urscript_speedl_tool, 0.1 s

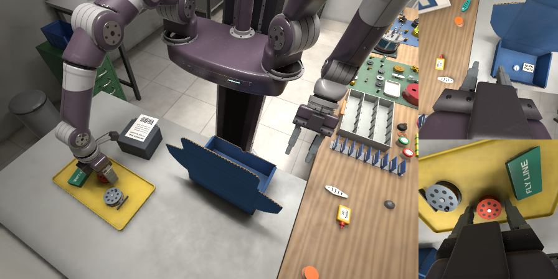R -358 684 362, 0 100 0, -85 0 53, 72. L 241 500 327, -28 82 -50, -87 0 49, 42. Base. Camera 710, 0 80 60, 100 0 0

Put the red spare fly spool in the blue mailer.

speedl(in_tool([-0.002, 0.001, 0.023, 0.00, 0.00, 0.00]), a=5) # right
rq_move(60) # right
speedl(in_tool([0.000, 0.000, 0.000, 0.00, 0.00, 0.00]), a=5) # left
rq_move(140) # left
set_base([0.000, 0.000, 0.00])
